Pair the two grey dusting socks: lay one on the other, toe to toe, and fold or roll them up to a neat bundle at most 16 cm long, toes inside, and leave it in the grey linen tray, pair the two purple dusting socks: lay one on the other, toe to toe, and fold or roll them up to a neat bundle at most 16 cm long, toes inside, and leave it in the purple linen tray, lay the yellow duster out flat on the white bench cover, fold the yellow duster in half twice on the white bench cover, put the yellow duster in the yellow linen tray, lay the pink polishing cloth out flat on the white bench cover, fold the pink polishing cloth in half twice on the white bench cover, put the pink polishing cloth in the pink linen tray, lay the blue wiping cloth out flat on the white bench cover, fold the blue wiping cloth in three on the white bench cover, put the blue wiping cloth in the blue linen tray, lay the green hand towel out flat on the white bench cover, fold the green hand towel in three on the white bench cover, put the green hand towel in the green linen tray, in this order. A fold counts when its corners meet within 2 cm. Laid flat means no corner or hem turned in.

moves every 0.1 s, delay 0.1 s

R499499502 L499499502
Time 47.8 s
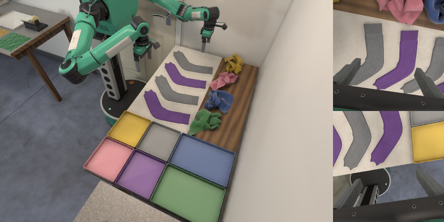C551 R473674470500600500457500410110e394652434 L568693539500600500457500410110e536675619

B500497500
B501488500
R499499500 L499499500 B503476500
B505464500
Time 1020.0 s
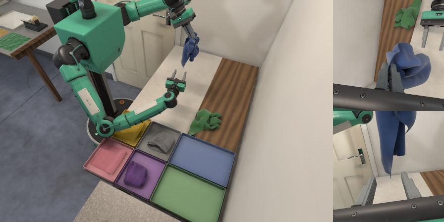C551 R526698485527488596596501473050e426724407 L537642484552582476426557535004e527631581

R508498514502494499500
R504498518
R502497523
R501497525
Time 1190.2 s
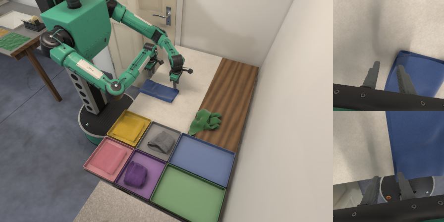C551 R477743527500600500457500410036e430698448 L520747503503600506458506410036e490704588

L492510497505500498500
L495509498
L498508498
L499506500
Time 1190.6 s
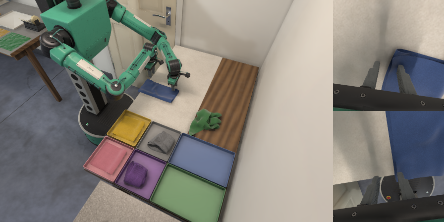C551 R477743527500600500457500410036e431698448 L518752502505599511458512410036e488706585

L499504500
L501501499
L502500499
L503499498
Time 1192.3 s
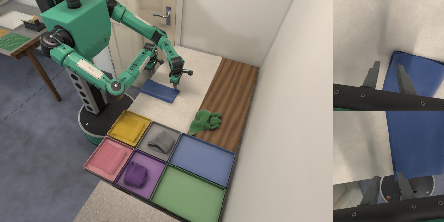C551 R477743527500600500457500410036e431698448 L521745501505599511458512410036e490703583

R490496490494491496500 L490491510501511493500
R490497490493490497500 L489492510501512493500e504496515
R490497489493489496500 L489492510501513493500
R489497488493489496500 L490492510501513493500
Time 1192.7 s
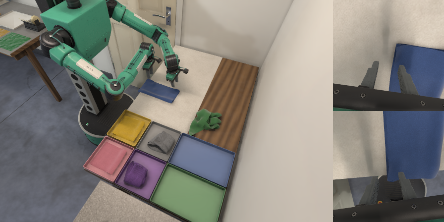C551 R473742523506599491471493405040e431695444 L517742505517598511444518419040e492701590

R488496488492489496500 L489492510501514493500
R487496489492489496500 L487491510502514492504
R487496488492488496500 L486492511502514491500
R488495486492487496500 L485493511501515491500
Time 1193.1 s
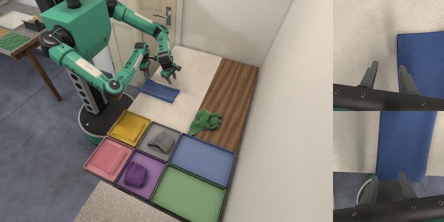C551 R469741519513598483484485402040e430692441 L513740508528596508433525430044e492701596

R488496487491487495500 L485494510501516492500
R487496487491487495505e503479490 L485494510502516492500
R486496487491487495500e503477490 L484494509502516491500
R485496486491486495500e501481491 L484494509501516490500
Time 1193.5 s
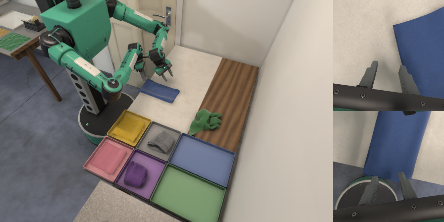C551 R464740514524594475501474404043e431686437 L508737513541591502423536447044e493699603

R485497488490486495497 L484494509501517490500
R486497488490486495500 L482495509502517491504
R487497488491486495500 L481497508502516491500
R486498488491486495500 L481499508502516491500e501493515
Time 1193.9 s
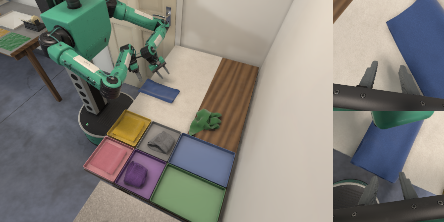C551 R459739508537587468518460410042e431679434 L501735516553584492418548468048e494697611

R485498489490487495500 L480499508501516491500
R485499490490486495503 L481499508501516491500
R485499491491486495500 L481501508501516491500
R484500491491487496500 L482502507502515491500
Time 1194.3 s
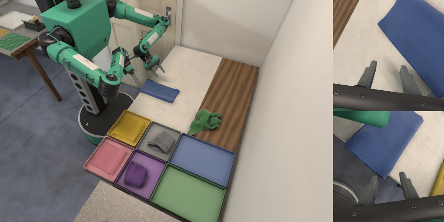C551 R453738503550579466531446422045e431675432 L493735520560577480420559488048e494695617

R484503493491487496500 L481503505502515492500
R485506496491487495500e506493506 L482504504501515492500
R489509501491487495500 L483506503501514492500
R493511505491487495505 L485507503501513493505
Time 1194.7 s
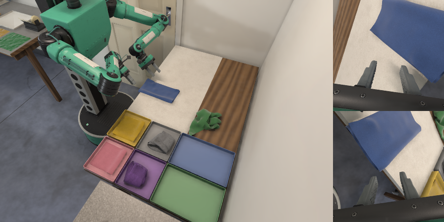C551 R447740500562571467541435436045e432672433 L486736522564570468428569506048e493695622

R498512508492488496500 L486509501501513493500
R502511509492489496500 L488510499501512493500
R505510509492489496500 L491511497501511493500e500499504
R506509510493488496500 L495511496501510494500
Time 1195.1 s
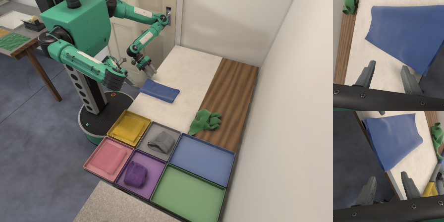C551 R446745503572563471547425453050e436672440 L480740523564564457438576520053e491696626

R507508510493489496500 L497511498500507497500
R507508509493490496500 L498512500500503499500
R507507509494491496500e509495517 L498509500500500500503
R506506507495492497500 L498506499500500500503
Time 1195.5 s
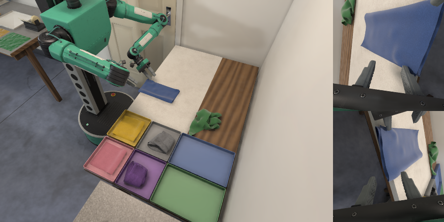C551 R450749508580555477548417471050e441672450 L479746522563560451445579526053e490697627

R503503504497494498500 L498503499500500500496
L497501501
R499499500500500500500 L495499501
L494499502
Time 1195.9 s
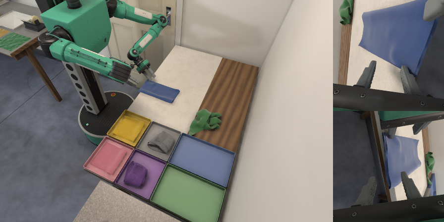C551 R451750510583552481548415477050e442671452 L478747522563560451444579526050e490697628

L494500502
L495500502
hold
hold
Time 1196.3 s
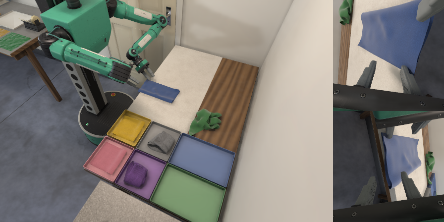C551 R451750510583552480548415477050e442671452 L477747523563560451444579526049e489698628

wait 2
L497495500
L495491501
L489488503500500499500
L484489505499500498500
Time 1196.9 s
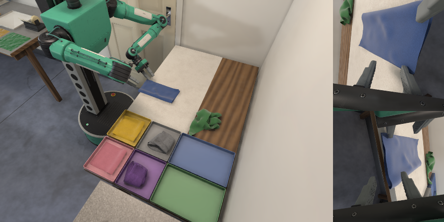C551 R451750510583552480548415477050e442671452 L476746523563561451444579526050e490698628

L479494506499500497500e497507495
L477499506498500496500e495511493
L477505505498500495500
L479511505498500495500
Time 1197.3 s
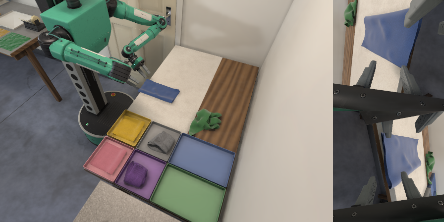C551 R451750510583552480548415477050e442671452 L467743526565556450448582524050e487703625

L482515505498500495500
R499501499 L486517504498500496500
R503506497499500497500 L494517501498500496500
R508511495497500495500e496515497 L501516498498500495500e497506498
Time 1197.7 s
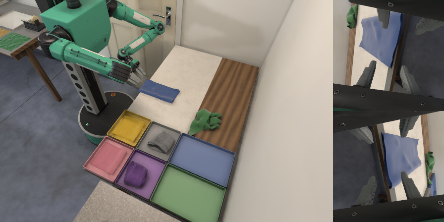C551 R451750509583552480548415477050e442671452 L461749528568551448453585522050e484709625

R511513494497500494500e492522491 L508514496498500495500e500502497
R512512493497500494500e489523487 L511512494497500494500e500501498
R513508492497500494500e489518486 L513507493497500494500e501499499
R514503493498500495500e489514484 L514503494498500495500
